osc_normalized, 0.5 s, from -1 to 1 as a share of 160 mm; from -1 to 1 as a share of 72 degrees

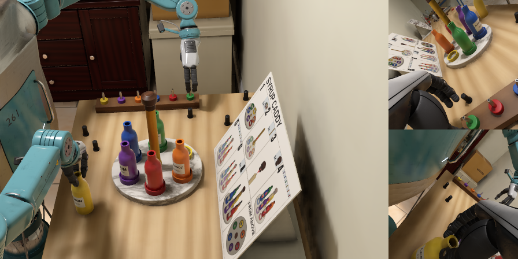R 269 -47 117, 0 0 -100, -9 100 0, 15, tips 15 31 125, 24 60 126, 6 61 125. L 435 441 85, 0 0 -100, -37 93 0, 47, tips 15 -16 124, 24 -78 126, 6 -78 125. Base. Camera 789 -874 1026, -20 74 -64, 97 23 -4

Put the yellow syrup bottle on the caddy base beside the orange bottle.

[0.013, 0.005, 0.182, 0.000, 0.000, 0.000, 0.99, 0.000, 0.000, 0.000, 0.000, 0.000, 0.000, -0.001, -0.006, 0.000, 0.000, 0.000, 0.000, 0.000, 0.000, 0.000, 0.01, 0.000, 0.000, 0.000, 0.000, 0.000, 0.000, 0.000, 0.000, 0.000, 0.000, 0.000, 0.000]
